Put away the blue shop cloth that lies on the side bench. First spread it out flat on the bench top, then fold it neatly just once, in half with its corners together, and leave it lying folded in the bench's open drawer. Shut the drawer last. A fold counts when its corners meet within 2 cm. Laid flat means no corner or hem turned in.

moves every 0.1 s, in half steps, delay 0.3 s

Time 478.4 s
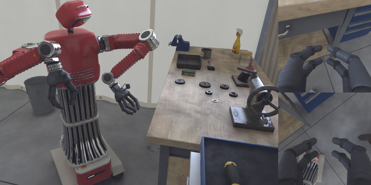C527 R424620454523594474425500434035t518475647i518525647m482525646r482475647e336599473 L496665516564564458445500417010t518513646i518487647m482488647r482513646e516578573

hold
hold
hold
hold
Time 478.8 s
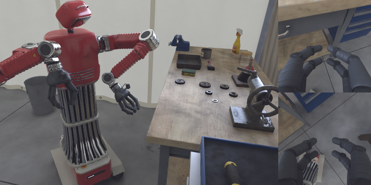C527 R424620454523594474425500434035t518475647i518525647m482525646r482475647e336599473 L496665516564564458445500417010t518513646i518487647m482488647r482513646e516578573

done
